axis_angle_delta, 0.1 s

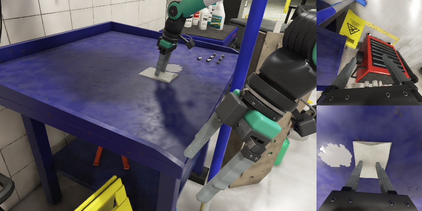R 226 -406 876, 18 -14 -97, 59 81 0, 40. L 238 198 952, 48 0 -88, 0 100 0, 80. Base. Camera 344 446 1224, -12 -85 -51, -99 10 6

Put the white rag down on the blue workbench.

right position: 0.2 0.8 -0.5; rotation: 0.83 0.34 0.45 0.6; gripper: 4.0
left position: 0.0 0.1 0.0
